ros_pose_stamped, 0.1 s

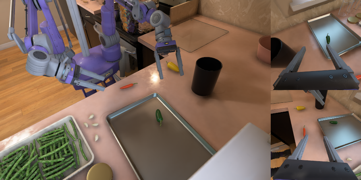R 444 -121 121, 36 72 -59, 89 -45 -1, 55. L 598 129 128, 70 -33 -63, -43 -90 0, 75. Camera 959 -267 570, -61 36 -70, 58 81 -8
right_pose: {position: {x: 0.4439, y: -0.1205, z: 0.1206}, orientation: {x: -0.760, y: -0.466, z: -0.383, w: 0.241}}
right_gripper: {position: 0.0550}
left_pose: {position: {x: 0.5978, y: 0.1288, z: 0.1283}, orientation: {x: 0.882, y: -0.198, z: 0.416, w: 0.096}}
left_gripper: {position: 0.0749}

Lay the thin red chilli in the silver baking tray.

right_pose: {position: {x: 0.4309, y: -0.0722, z: 0.1001}, orientation: {x: -0.767, y: -0.477, z: -0.363, w: 0.228}}
left_pose: {position: {x: 0.5781, y: 0.1743, z: 0.1512}, orientation: {x: 0.885, y: -0.187, z: 0.418, w: 0.090}}
left_gripper: {position: 0.0784}
